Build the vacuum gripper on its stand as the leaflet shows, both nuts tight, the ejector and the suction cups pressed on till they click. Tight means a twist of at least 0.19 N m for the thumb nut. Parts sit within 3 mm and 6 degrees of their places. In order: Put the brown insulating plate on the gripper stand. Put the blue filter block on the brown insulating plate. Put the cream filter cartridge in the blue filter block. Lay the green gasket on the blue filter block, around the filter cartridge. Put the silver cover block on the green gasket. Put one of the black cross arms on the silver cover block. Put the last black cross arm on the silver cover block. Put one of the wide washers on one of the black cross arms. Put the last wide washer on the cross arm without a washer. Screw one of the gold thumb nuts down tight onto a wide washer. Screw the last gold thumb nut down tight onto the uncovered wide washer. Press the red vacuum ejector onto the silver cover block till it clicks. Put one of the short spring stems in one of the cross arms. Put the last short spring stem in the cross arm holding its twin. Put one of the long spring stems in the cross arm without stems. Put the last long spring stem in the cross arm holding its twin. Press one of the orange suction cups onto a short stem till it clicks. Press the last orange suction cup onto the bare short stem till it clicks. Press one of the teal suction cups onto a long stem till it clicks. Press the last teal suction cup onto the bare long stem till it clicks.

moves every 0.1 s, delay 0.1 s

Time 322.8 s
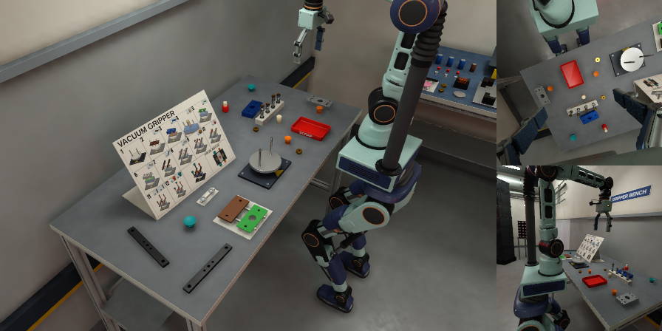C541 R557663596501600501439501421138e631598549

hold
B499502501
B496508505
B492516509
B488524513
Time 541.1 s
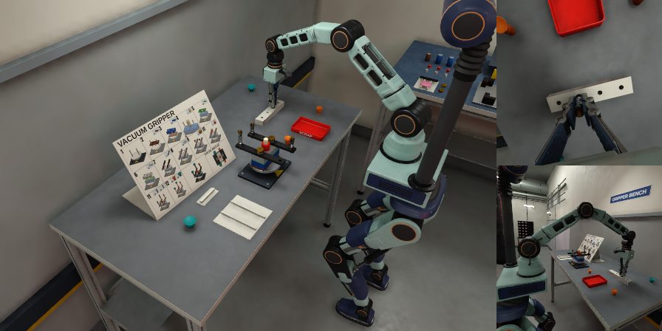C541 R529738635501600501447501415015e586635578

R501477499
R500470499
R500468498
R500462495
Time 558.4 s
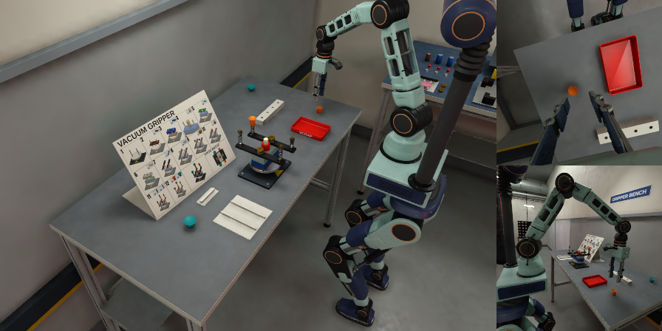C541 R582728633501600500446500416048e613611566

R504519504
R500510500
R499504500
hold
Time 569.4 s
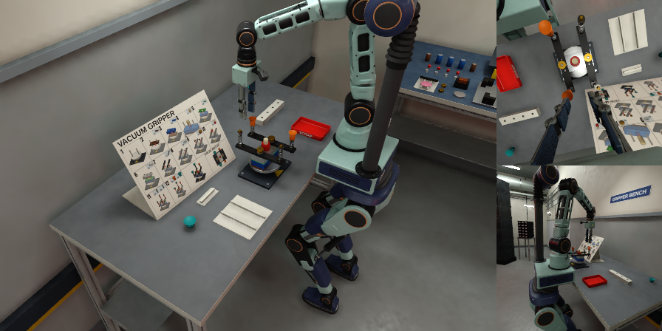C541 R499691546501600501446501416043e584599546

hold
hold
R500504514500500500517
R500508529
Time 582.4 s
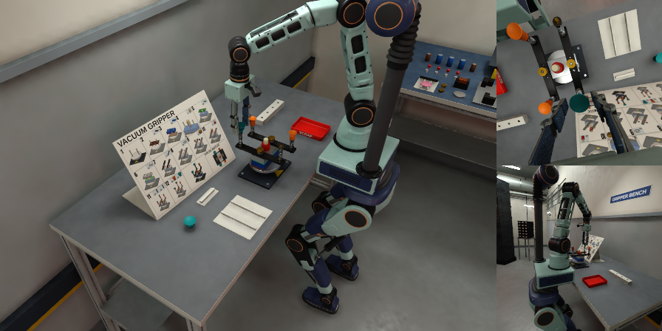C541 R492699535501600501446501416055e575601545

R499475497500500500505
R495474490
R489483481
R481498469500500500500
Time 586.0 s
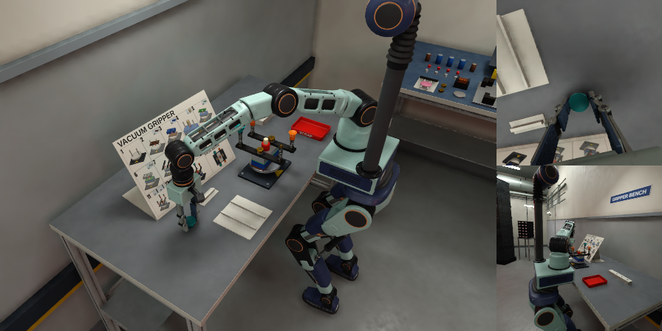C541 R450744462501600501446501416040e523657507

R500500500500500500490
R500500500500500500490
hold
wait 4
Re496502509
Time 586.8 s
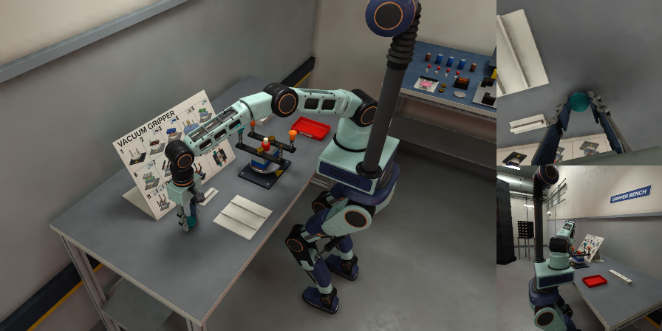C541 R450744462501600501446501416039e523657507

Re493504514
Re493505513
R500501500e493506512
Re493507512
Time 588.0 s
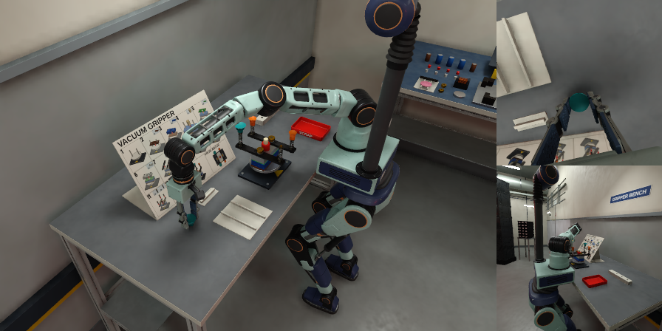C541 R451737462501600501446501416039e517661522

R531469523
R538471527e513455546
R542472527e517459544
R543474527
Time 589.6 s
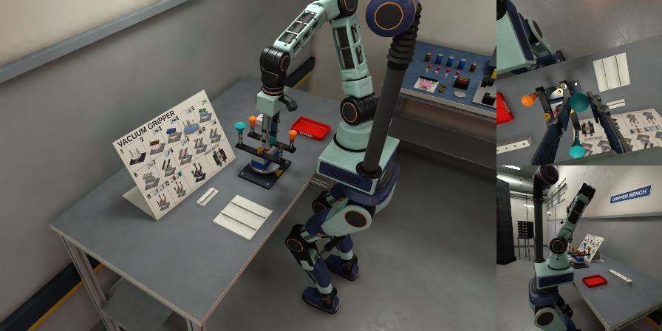C541 R521691508499600501446500416039e577606575

R524500515
R513511508
R505515503
R501510501
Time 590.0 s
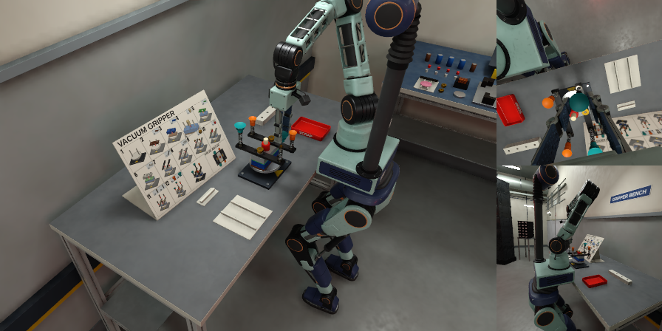C541 R528694512501600501446502416039e580608581

R499503500
hold
hold
R499501500
R499503500
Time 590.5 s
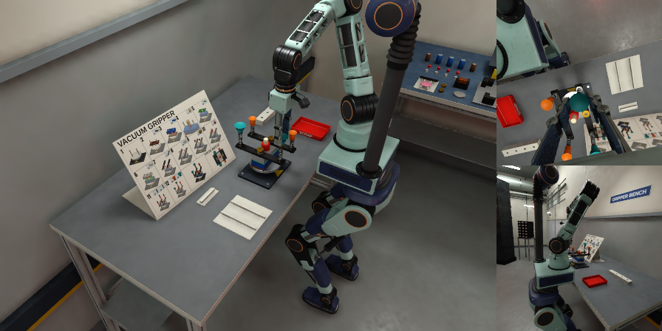C541 R527695512501600501446501416039e580608581

R499505500
R500505500
R500504500
R499504500
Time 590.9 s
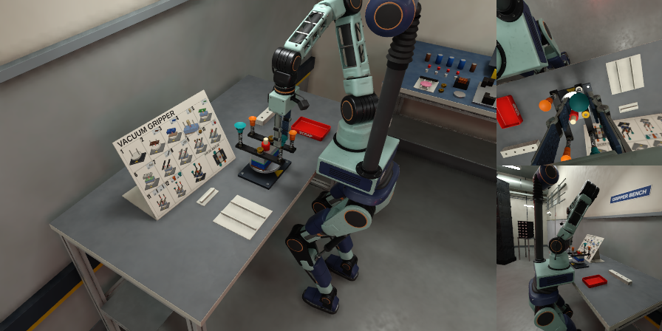C541 R527697512501600501446501416039e580607580

hold
hold
hold
R501503499
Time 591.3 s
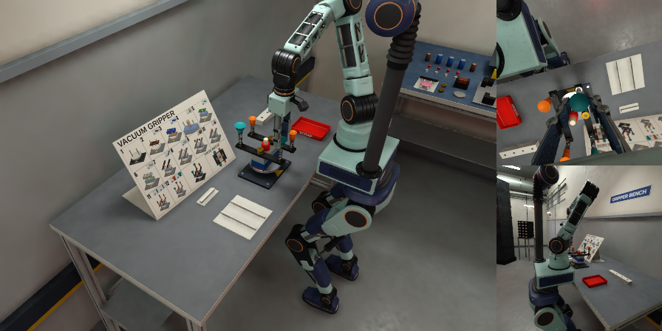C541 R527698512501600501446501416039e579607580

R501505499
R500505500
R500505500
hold
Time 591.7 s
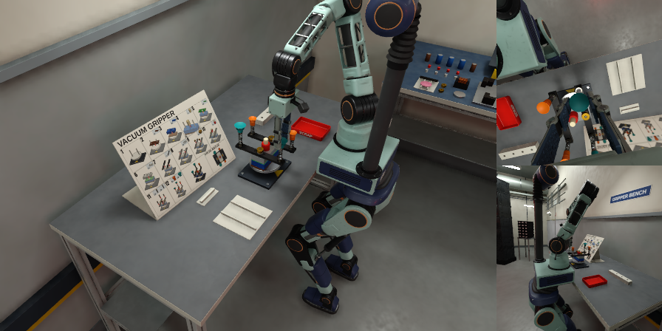C541 R527699512501600501446501416039e579607579

R500505500
hold
hold
R500502500
R500498500
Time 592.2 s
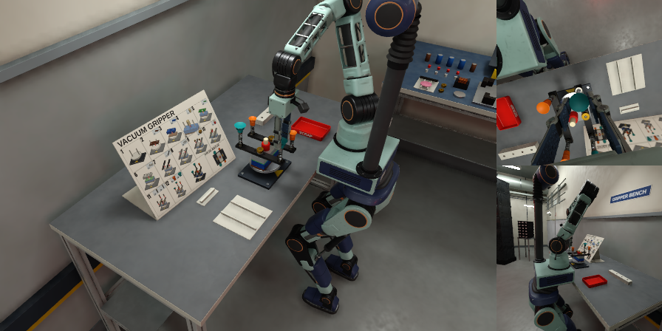C541 R527699512501600501446501416039e579607579

R500496500
R500494500
hold
R500498500
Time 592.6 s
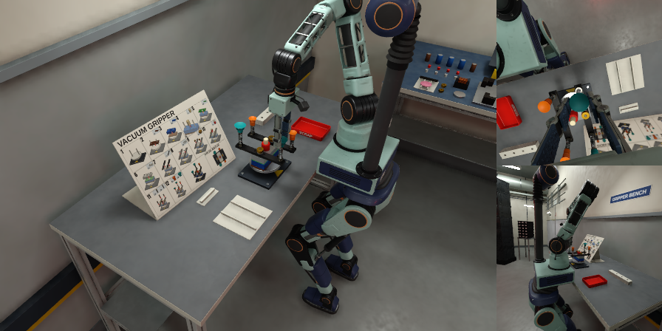C541 R527697512501600501446501416039e580607580

hold
hold
R500504500
R500508500
R500506500
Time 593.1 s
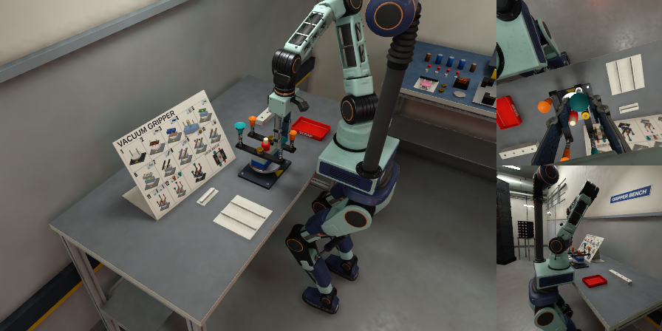C541 R527699512501600501446501416039e579607579

R500502500500500500516
hold
hold
hold
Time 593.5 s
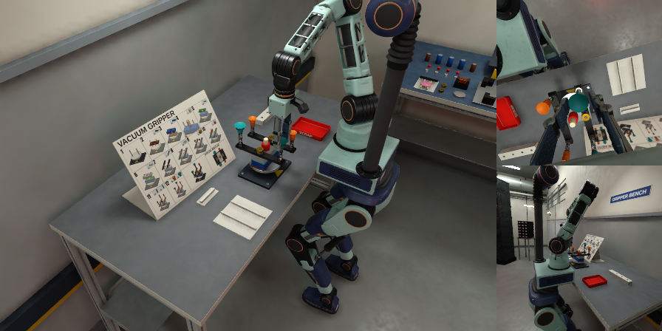C541 R527700512501600501446501416055e579607579

hold
hold
R500490500
R500479501
R500470501
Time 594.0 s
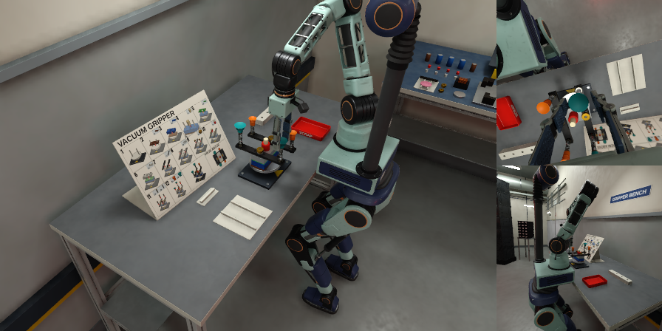C541 R527697512501600501446501416055e580607580

R500465501500500500525
R501465500
R501467499
R501475499
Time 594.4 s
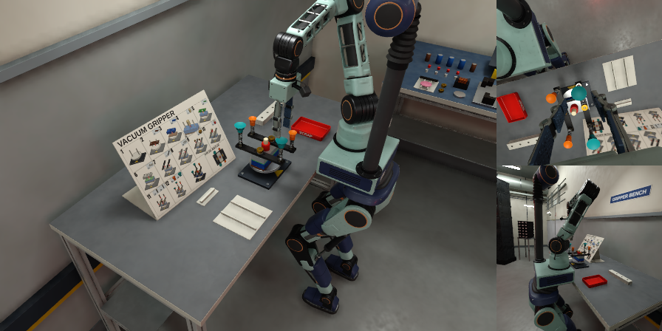C541 R527682512500600501446501416068e582607581

R500484500e498500500
R500492500
hold
hold
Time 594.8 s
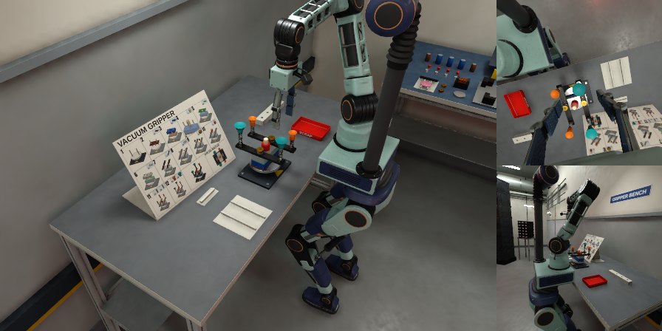C541 R527675512501600501446501416080e582607581

hold
hold
hold
hold
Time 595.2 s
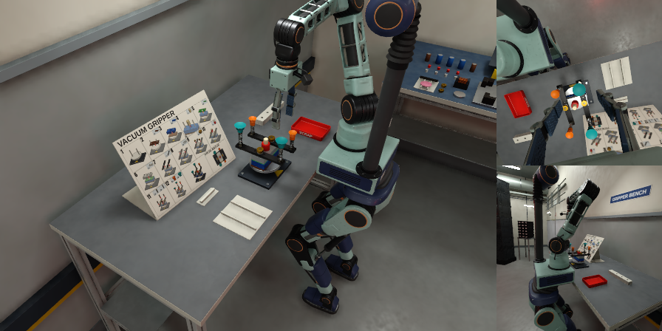C541 R527676512501600501446501416080e582607581

hold
hold
hold
hold
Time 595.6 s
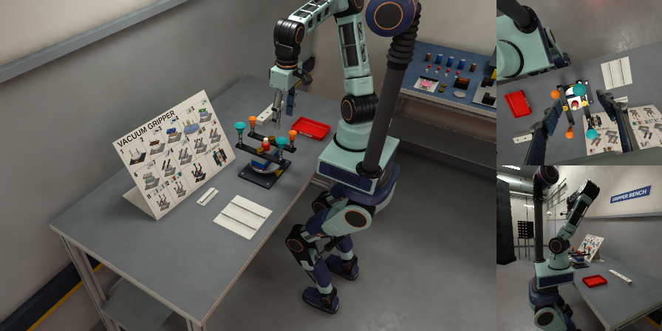C541 R527676512501600501446501416080e582607581

done
